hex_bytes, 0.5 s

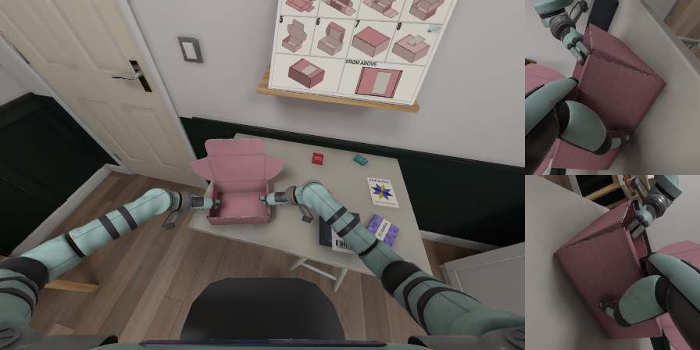R 26 605 333, -21 91 37, -98 -21 -4, 3, tips 14 37 101, 19 52 104, 3 55 103. L -189 616 322, 18 91 37, -98 21 -4, 5, tips 12 -29 104, 17 -46 105, 4 -47 105. Base. Head 0 47. Camera 1395, 0 79 61, 100 0 0

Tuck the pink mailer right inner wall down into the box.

8447F988B800800800FEB80280E7EE8088158098088148048067F97F8800800800FFF8008008008008008008008008007FF8007FD800800
